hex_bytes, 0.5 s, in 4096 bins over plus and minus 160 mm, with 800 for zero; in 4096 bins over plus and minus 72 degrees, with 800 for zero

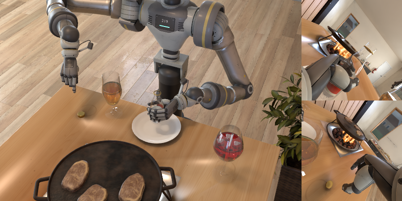R -302 907 1174, 0 100 0, 1 0 -100, 29, tips 12 11 104, 13 68 105, 5 36 62, -8 34 56, -18 33 50. L -6 953 1095, -100 3 8, 8 1 100, 14, tips 14 -24 102, 18 -54 103, 4 -47 102, -10 -52 101, -23 -66 91. Camera 1069, 0 64 77, 100 0 0

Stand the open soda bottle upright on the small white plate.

801800800800800800A498008008008008008008008008008008008008008008006D181381F8027F580AFE3800800800800800800800800800800800800800800800
